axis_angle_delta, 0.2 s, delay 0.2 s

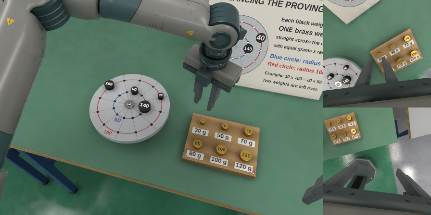R 477 -232 306, 0 0 -100, 0 -100 0, 128. L 638 115 133, 0 1 -100, 0 -100 -1, 31. Base. Camera 260 -47 721, 42 35 -84, 62 -79 -2

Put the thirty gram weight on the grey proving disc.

right position: 0.0 0.0 0.0; rotation: -0.13 0.99 -0.04 0.1
left position: -0.2 -0.9 -6.2; rotation: -0.90 -0.41 -0.14 0.3
base: 0.0 0.0 0.0
